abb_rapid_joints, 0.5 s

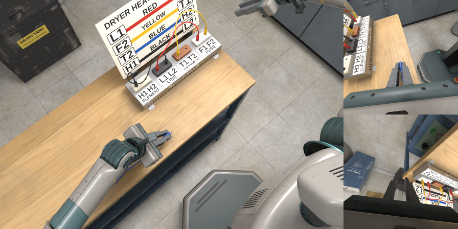R joints 122 83 -117 115 -95 53 -163, 611 -462 134, 61 20 -76, -31 95 1, 27. L joints 79 51 -82 130 -86 55 -24, 459 65 53, -1 -64 -77, -99 12 -9, 11. Torso joints 632. Base. Camera 248 229 1008, 25 -23 -94, -68 -73 0
T_ROB_R: MoveAbsJ [122.0,83.1,-117.5,115.4,-95.5,53.3,-163.0], vmax, fine, tool0;
T_ROB_R: g_MoveTo 26.7;
T_ROB_L: MoveAbsJ [78.9,51.4,-82.3,130.2,-85.9,54.6,-23.6], vmax, fine, tool0;
T_ROB_L: g_MoveTo 10.5;
Set_torso [631.6];
Set_base [0.0,0.0,0.0];

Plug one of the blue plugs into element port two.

T_ROB_L: MoveAbsJ [88.7,40.0,-83.6,128.0,-90.2,67.0,-28.2], vmax, fine, tool0;
T_ROB_L: g_MoveTo 0.0;
